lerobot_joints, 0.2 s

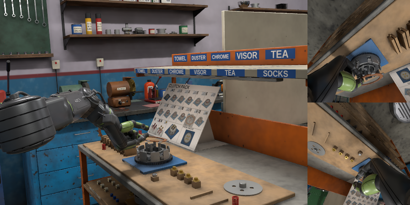R joints 133 72 -122 132 63 -54 -109, 501 -262 180, 99 9 -4, -5 17 -98, 0, tips 15 36 124, 16 58 125, 6 43 74, -10 40 66, -21 39 59. L joints 85 1 -81 90 41 -88 -92, 560 -99 115, 99 -6 -15, 16 14 98, 0, tips 15 -40 124, 17 -53 125, 6 -45 62, -10 -43 56, -22 -42 51. Torso joints 330. Base. Camera 70 -1104 398, 48 87 -14, 87 -49 -5
{"right_j1.pos": 132.8, "right_j2.pos": 71.8, "right_j3.pos": -122.4, "right_j4.pos": 132.3, "right_j5.pos": 63.2, "right_j6.pos": -54.1, "right_j7.pos": -109.0, "right_grip.pos": 0, "right_thumb_x.pos": 15.4, "right_thumb_y.pos": 36.1, "right_thumb_z.pos": 123.8, "right_index_x.pos": 15.9, "right_index_y.pos": 57.8, "right_index_z.pos": 125.3, "right_middle_x.pos": 6.3, "right_middle_y.pos": 43.2, "right_middle_z.pos": 73.9, "right_ring_x.pos": -9.8, "right_ring_y.pos": 40.4, "right_ring_z.pos": 65.9, "right_little_x.pos": -21.2, "right_little_y.pos": 38.9, "right_little_z.pos": 59.5, "left_j1.pos": 85.2, "left_j2.pos": 0.6, "left_j3.pos": -80.6, "left_j4.pos": 90.4, "left_j5.pos": 41.2, "left_j6.pos": -88.4, "left_j7.pos": -92.4, "left_grip.pos": 0, "left_thumb_x.pos": 15.3, "left_thumb_y.pos": -39.7, "left_thumb_z.pos": 123.8, "left_index_x.pos": 17.0, "left_index_y.pos": -52.8, "left_index_z.pos": 125.0, "left_middle_x.pos": 6.2, "left_middle_y.pos": -45.1, "left_middle_z.pos": 62.5, "left_ring_x.pos": -10.4, "left_ring_y.pos": -42.9, "left_ring_z.pos": 55.6, "left_little_x.pos": -21.9, "left_little_y.pos": -41.7, "left_little_z.pos": 51.0, "t1.pos": 329.7, "forward.pos": 0.0, "left.pos": 0.0, "turn_left.pos": 0.0}

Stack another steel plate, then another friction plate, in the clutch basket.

{"right_j1.pos": 132.8, "right_j2.pos": 71.8, "right_j3.pos": -122.3, "right_j4.pos": 132.3, "right_j5.pos": 63.2, "right_j6.pos": -54.1, "right_j7.pos": -109.0, "right_grip.pos": 0, "right_thumb_x.pos": 15.5, "right_thumb_y.pos": 35.9, "right_thumb_z.pos": 123.9, "right_index_x.pos": 15.8, "right_index_y.pos": 57.8, "right_index_z.pos": 125.3, "right_middle_x.pos": 6.2, "right_middle_y.pos": 43.3, "right_middle_z.pos": 73.7, "right_ring_x.pos": -9.9, "right_ring_y.pos": 40.4, "right_ring_z.pos": 66.1, "right_little_x.pos": -21.1, "right_little_y.pos": 39.6, "right_little_z.pos": 58.6, "left_j1.pos": 85.2, "left_j2.pos": 0.7, "left_j3.pos": -80.5, "left_j4.pos": 90.4, "left_j5.pos": 41.3, "left_j6.pos": -88.4, "left_j7.pos": -92.5, "left_grip.pos": 0, "left_thumb_x.pos": 17.6, "left_thumb_y.pos": -48.7, "left_thumb_z.pos": 120.8, "left_index_x.pos": 18.3, "left_index_y.pos": -43.2, "left_index_z.pos": 121.0, "left_middle_x.pos": 6.1, "left_middle_y.pos": -45.1, "left_middle_z.pos": 62.3, "left_ring_x.pos": -10.2, "left_ring_y.pos": -42.7, "left_ring_z.pos": 55.6, "left_little_x.pos": -21.3, "left_little_y.pos": -40.9, "left_little_z.pos": 51.3, "t1.pos": 329.7, "forward.pos": 0.0, "left.pos": 0.1, "turn_left.pos": 0.0}
